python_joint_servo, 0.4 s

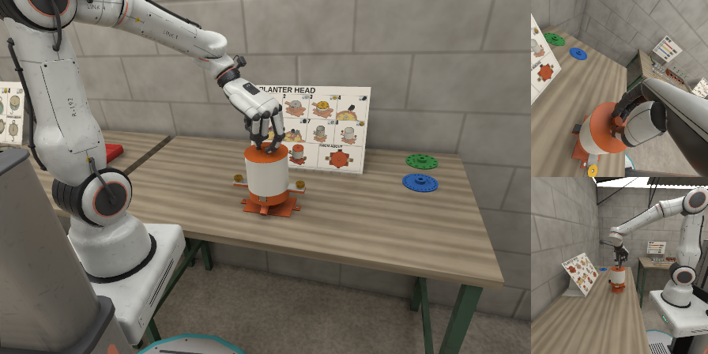R joints 26 -2 120 -64 80 85, 392 -307 212, 0 -1 -100, -42 -91 0, 15, tips 22 48 176, 34 84 178, 10 84 177, -15 61 80, -31 60 72. Torso joints 524. Base. Camera -460 -455 627, 84 15 -52, 13 -99 -7
arm.servo_j([0.447, -0.038, 2.094, -1.109, 1.390, 1.475])
arm.gripper.move(0.015)
arm.move_thumb(0.022, 0.048, 0.176)
arm.move_index(0.034, 0.084, 0.178)
arm.move_middle(0.010, 0.084, 0.177)
arm.move_ring(-0.015, 0.061, 0.080)
arm.move_little(-0.031, 0.060, 0.072)
torso.move(0.524)
base.move(0.000, 0.000, 0.000)

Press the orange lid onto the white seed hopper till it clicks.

arm.servo_j([0.447, -0.027, 2.104, -1.107, 1.369, 1.497])
arm.gripper.move(0.000)
arm.move_thumb(0.024, 0.078, 0.165)
arm.move_index(0.031, 0.071, 0.173)
arm.move_middle(0.008, 0.069, 0.170)
arm.move_ring(-0.015, 0.062, 0.079)
